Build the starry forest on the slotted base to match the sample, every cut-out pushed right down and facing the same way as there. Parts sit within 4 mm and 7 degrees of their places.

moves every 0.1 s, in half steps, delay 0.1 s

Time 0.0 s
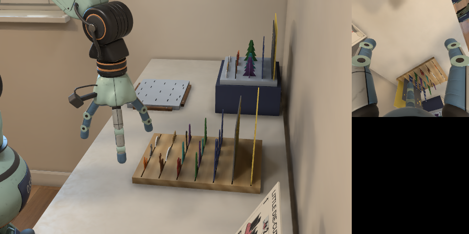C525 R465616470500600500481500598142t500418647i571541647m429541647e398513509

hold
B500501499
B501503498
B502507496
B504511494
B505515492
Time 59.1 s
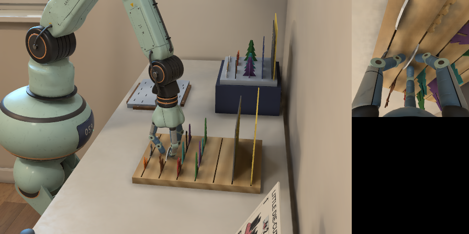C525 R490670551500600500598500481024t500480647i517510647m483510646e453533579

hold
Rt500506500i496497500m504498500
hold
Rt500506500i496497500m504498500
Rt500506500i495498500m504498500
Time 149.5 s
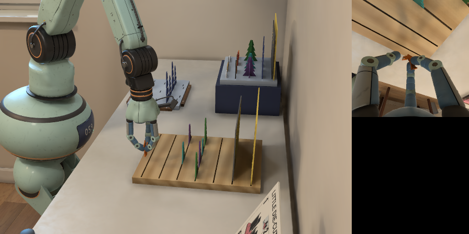C525 R473657538501600500481500402016t500468646i507505645m494504645e439525578

R507486602
R505490613
R505490613
R505494613503500500500
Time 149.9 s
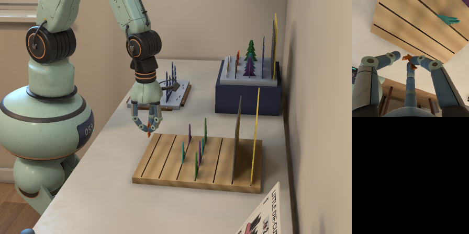C525 R475653559500600500482500402016t500468646i507505645m494504645e435519590

R506496609
R506496609
R504494612504500498500
R504494612
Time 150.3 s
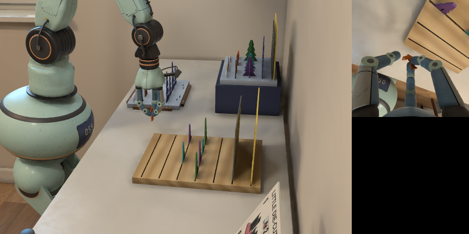C525 R476651584500600500482500402016t500468646i507505645m494504645e432516600

R502494610
R504492612503498500500
R505492610
R504492615
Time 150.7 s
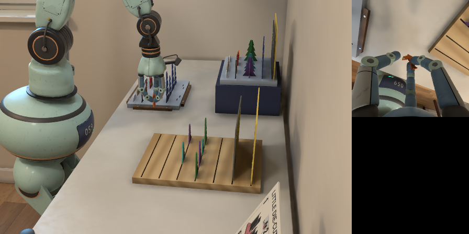C525 R477650608501600501483501402016t500468646i507505645m494504645e430514608

R500492613506500500500
R497494614
R497494611
R497494614503498500500
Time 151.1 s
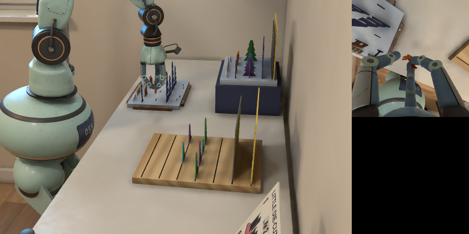C525 R477648633501600502483502401016t500468646i507505645m494504645e430514614

R497494614
R495494610504500501500
R494494611
R494494611
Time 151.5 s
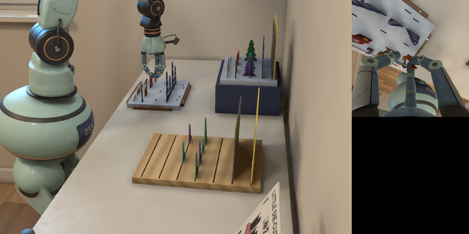C525 R476647657501600502484503401016t500468646i507505645m494504645e432516623

R494494611503498500500
R494496611
R492500610503500500500
R492510607
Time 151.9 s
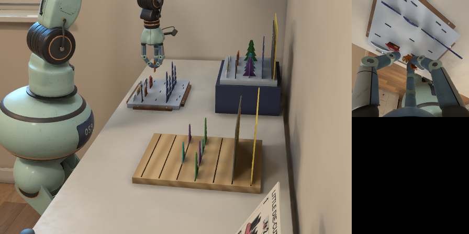C525 R474645681501600503485503401016t500468646i507505645m494504645e435519634

R493520603503500500500
R493536584
R495550561
R498560536
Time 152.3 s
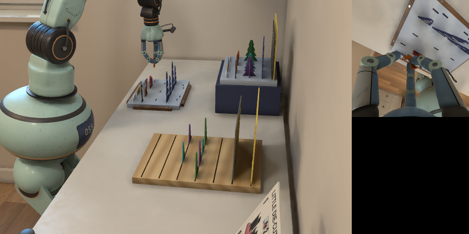C525 R473650703501600503484504401016t500468646i507505645m494504645e438526648

R500564518503500500500
R500554506
R500538500
R498520499
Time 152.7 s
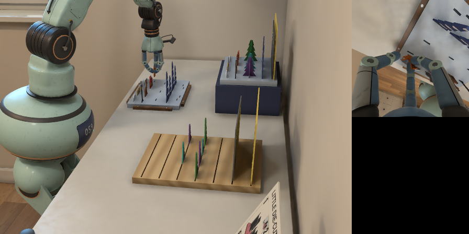C525 R473662708501600504484504401016t500468646i507505645m494504645e443534656

hold
hold
hold
R499504502501498498500
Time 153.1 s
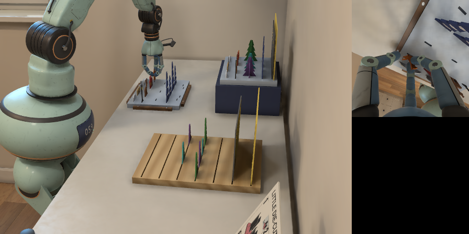C525 R472665708501600505484505401016t500468646i507505645m494504645e443535657

R497508503
R497508503
R499506502
R500508500
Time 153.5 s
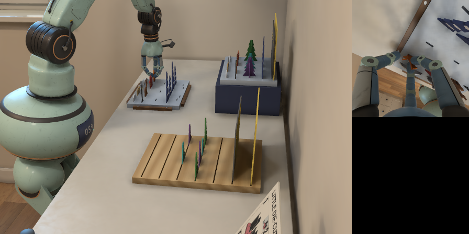C525 R472666708502600505485505401016t500468646i507505645m494504645e444536658

R500510500
hold
hold
hold
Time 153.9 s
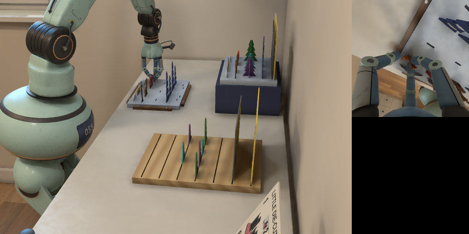C525 R472668708502600505485505401016t500468646i507505646m494504645e444537659

R500506500
R500512500
R500512500498500499500
R500510500
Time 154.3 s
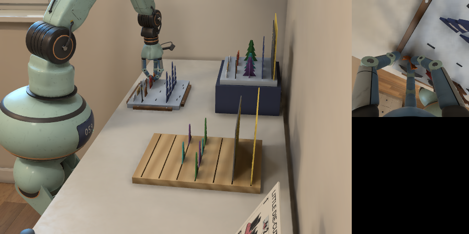C525 R472669708502600505485505401016t500468646i507505646m494504645e444537659

hold
hold
Ri500502498m499502498
Ri507504500m493504500
Ri507504499
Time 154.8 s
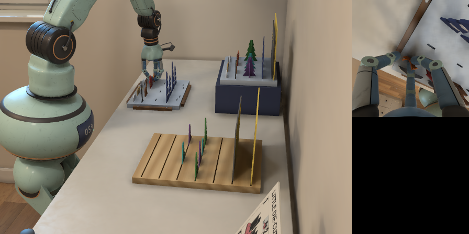C525 R472670708503600505485505401017t500468646i508505645m494505644e445538660

Ri507504499m493504499
Ri507503501m493504501
Ri503501502m495502502
Rm496501504
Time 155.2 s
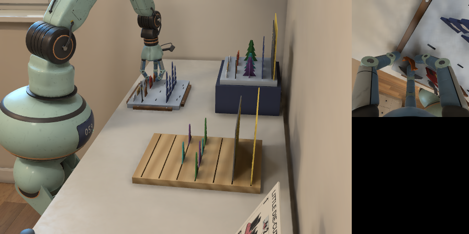C525 R472670708503600505485505401029t500468646i516510644m486509644e445538660

Rm497500503
Rm497499503
Rm496499502
hold
Rm496499500
R499500502m497499498
R499484502m496499498
R500466500m497500498
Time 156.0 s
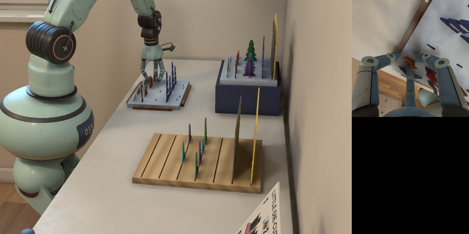C525 R472670708502600504486505401031t500468646i517510646m483509647e445538660

R500446494m500501500
R499436486500498500500m502501501
R496440465500494500500i500499501
R494450439500490500500m502500501
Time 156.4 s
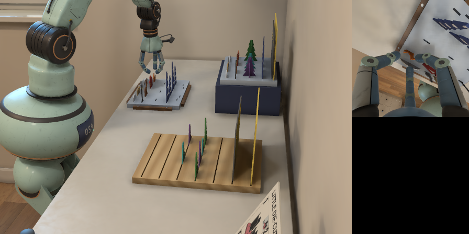C525 R472659707503600505486505401032t500468646i517510646m481510646e441531654

R495460417499484502500
R494474403499480502500
R497486394499478502500
R499492391497474500500
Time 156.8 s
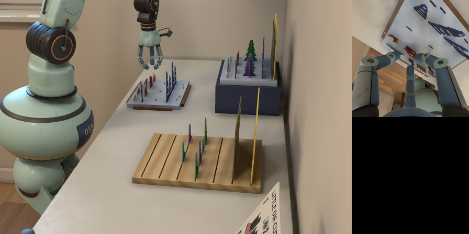C525 R471650690502600505497506400031t500468646i517509647m483510647e436522640

R503492392497470500500
R508490393497468500500
R513490393496466502500
R516492395496464502500
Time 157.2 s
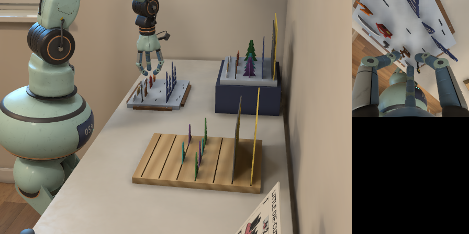C525 R471648666501600505519505402031t500468646i517509647m483510647e432516626

R518494399497464500500
R520494404496464499500
R526494409496464499500
R533494410497464500500
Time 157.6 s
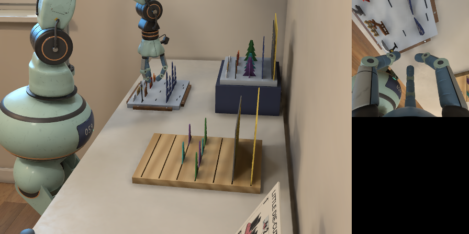C525 R475647643500600504545504411031t500468646i517509647m483510647e429514617

R535494411497464500500
R536494412496464499500
R540494411497462497500
R542494409496462499500
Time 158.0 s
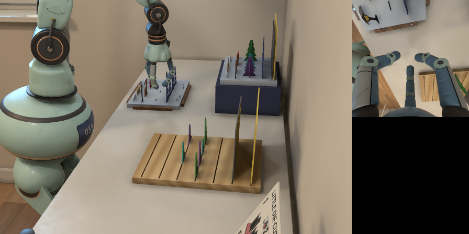C525 R481645624499600503567503426031t500468646i517509647m483510647e430514612

R547492409496464499500
R553490408497464500500
R557492407497466500500
R561494408497468497500
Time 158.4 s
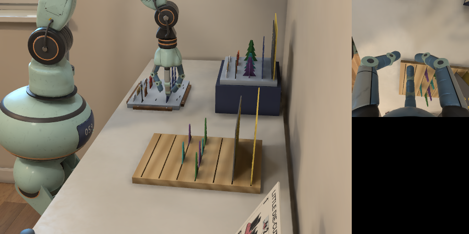C525 R491643604499600502585502448031t500468646i517509647m483509647e434516606

R566494412497470497500
R568492416497472497500
R565494422497476500500
R564500426497480500500
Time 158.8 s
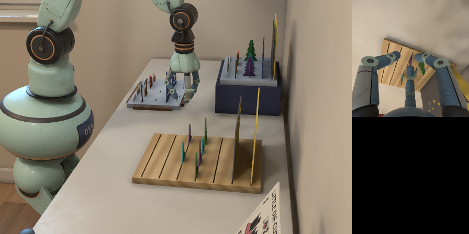C525 R504642585500600501595501469031t500468646i517509647m483509647e442520600

R559512438498486499500
R549522452498490499500
R529528472498494499500
R512528486
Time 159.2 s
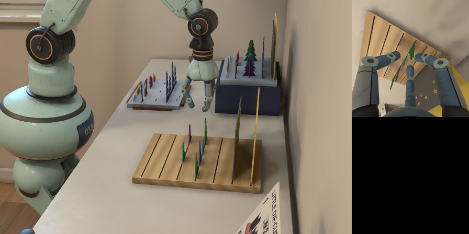C525 R517644571499600501598501480031t500468646i517509647m483509647e452528593

R504516495
hold
hold
hold
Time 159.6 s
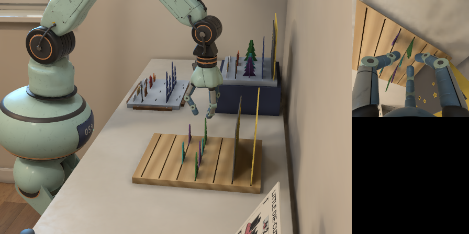C525 R518647569500600500598500481031t500468646i517509647m483509647e455530592

R500512500t500511500i500501500m499500500
R500528500
R500540500t500501499i497499498m503499498
R500548500500500497500t500506497i488493494m513493494
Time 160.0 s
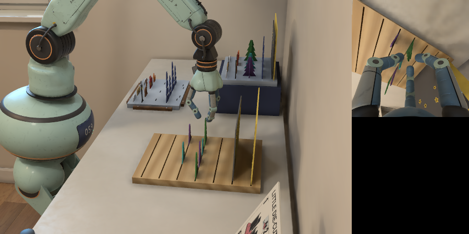C525 R518651569500600500598500481025t500477646i517510647m483509647e456532592

R498550499t500504499i497498498m504498498
R498546499t500512497i491495495m509495495
R500536500t500516493i486491490m514492490
R501524498t500498502i508504504m492505504
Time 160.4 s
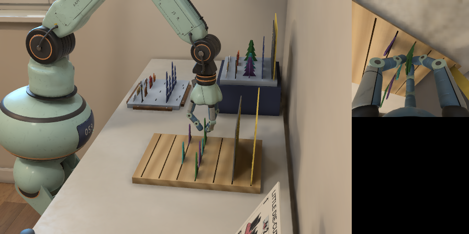C525 R518662569501600500598499481006t500485643i508505642m493504642e461536590

R500514500t500492505
Rt500491505
Rt500497502
Rt500500499
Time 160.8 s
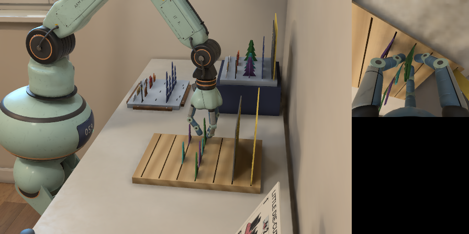C525 R519664569501600500598499481023t500479647i516509647m484510646e462538589

Rt500507499i495498500m504497500
Rm504497500
Ri495497500m505497500
Rt500505500i495497500m505497500
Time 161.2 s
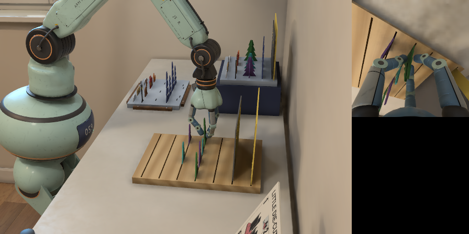C525 R519664569501600500598499481015t500485646i513508647m486508647e462538589

Rt500505500i495497500m505497500
Rt500505500i495497500m505497500
Rt500499500i495497500m505497500
Rt500499499i500499499m506497499
